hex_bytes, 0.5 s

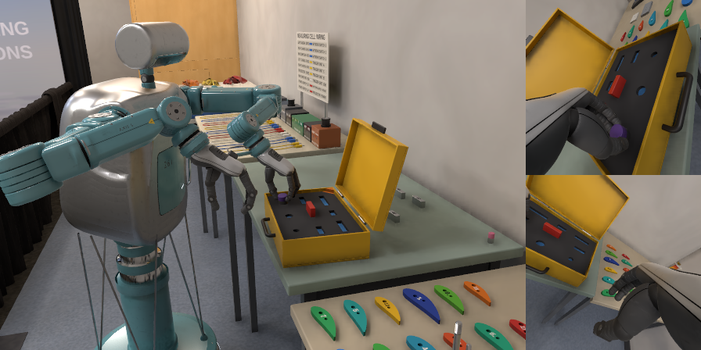R -86 366 873, 0 100 0, 98 0 -20, 50, tips 15 14 125, 21 80 125, 4 80 125. L 35 463 1154, 5 99 10, -92 1 38, 18, tips 16 -29 125, 21 -63 125, 4 -61 126. Base. Camera 1347, -1 33 95, 100 5 0

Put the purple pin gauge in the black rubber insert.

80080080080080080079A8008008008008008008008008007D57F38318039027F4F77800800800800800800800800800800800800
